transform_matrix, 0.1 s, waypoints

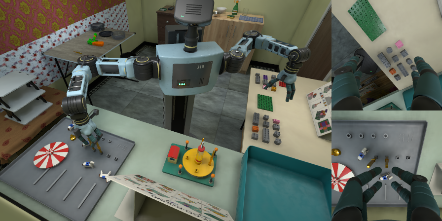R 305 -506 921, 0 0 -100, 51 86 0, 20, tips 19 -18 131, 19 18 131, -19 18 131, -19 -19 131. L 168 504 977, 0 -1 -100, 92 39 0, 112, tips 19 66 131, 19 -66 131, -19 -66 131, -19 66 131. Base. Camera 838 -254 1575, -72 12 -69, 16 99 1
right matrix: -0.860 0.511 -0.001 0.305 0.511 0.860 -0.002 -0.506 0.000 -0.002 -1.000 0.921; gripper: 0.020; thumb: 0.019 -0.018 0.131; index: 0.019 0.018 0.131; middle: -0.019 0.018 0.131; ring: -0.019 -0.019 0.131
left matrix: -0.392 0.920 0.004 0.168 0.920 0.392 -0.007 0.504 -0.008 0.001 -1.000 0.977; gripper: 0.112; thumb: 0.019 0.066 0.131; index: 0.019 -0.066 0.131; middle: -0.019 -0.066 0.131; ring: -0.019 0.066 0.131
base: 0.000 0.000 0.000

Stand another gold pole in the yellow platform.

right matrix: -0.859 0.512 0.001 0.305 0.512 0.859 -0.006 -0.506 -0.004 -0.005 -1.000 0.917; middle: -0.019 0.018 0.130; ring: -0.019 -0.018 0.131
left matrix: -0.392 0.920 0.004 0.168 0.920 0.392 -0.007 0.505 -0.008 0.001 -1.000 0.977
